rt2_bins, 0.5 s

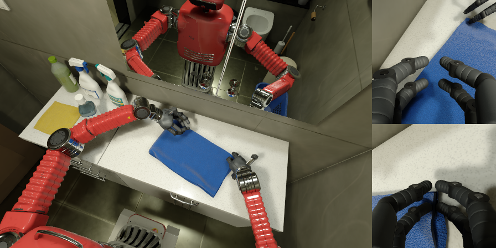R 642 -384 38, 65 10 -75, -25 -91 -34, 3, tips 18 -10 147, 18 9 147, -18 10 147, -18 -12 147. L 685 -100 117, 24 -75 -61, -95 -31 0, 14, tips 18 15 146, 18 -15 147, -18 -16 147, -18 15 147. Camera 257 -206 922, 48 11 -87, 32 -95 5

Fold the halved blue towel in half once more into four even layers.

0 127 125 129 115 131 128 229 128 124 128 128 131 128 128 131 128 128 123 128 128 128 128 128 128 128 227 128 128 128 128 128 128 128 128 128 128 128 128
